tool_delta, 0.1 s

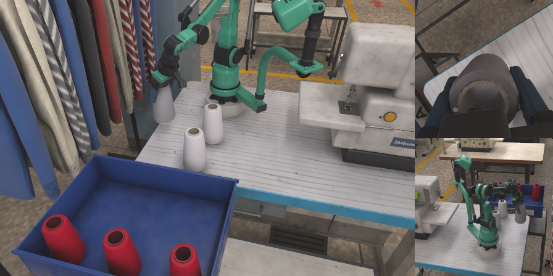R -144 454 792, -31 92 23, 59 -1 81, 54. Camera 610, -1 62 79, 100 1 0

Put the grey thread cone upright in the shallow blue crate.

R494454490509500482490
